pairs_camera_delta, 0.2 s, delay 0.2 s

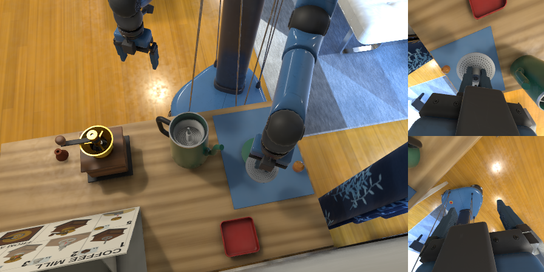R -202 -238 952, -3 42 91, -96 -26 9, 94. L 161 78 827, -2 42 91, -94 -32 13, 18. Base. Camera 1739, 2 -42 -91

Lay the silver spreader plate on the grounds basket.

R: position x=+0 y=+0 z=+0 | L: position x=-80 y=-48 z=-45 rotation rx=+0.2 ry=+3.8 rz=+8.6 grip=-18 | base forward=+0 left=+0 turn_left=+0.0
